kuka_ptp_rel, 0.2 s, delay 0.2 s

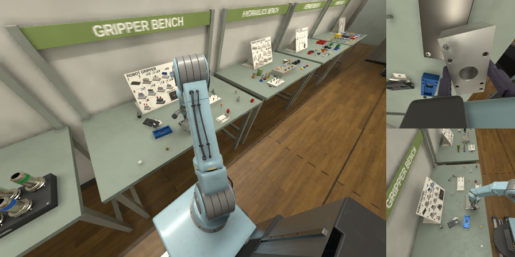R joints 21 36 -6 103 -7 48 26, 523 -219 82, 0 0 -100, -93 -37 0, 56. Torso joints 455. Base. Camera 3 135 662, 54 -42 -73, -62 -78 0

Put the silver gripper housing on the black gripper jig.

PTP_REL {A1 0.76, A2 3.01, A3 -1.39, A4 -4.47, A5 0.83, A6 2.21, A7 2.60}
GRIP(45.9)
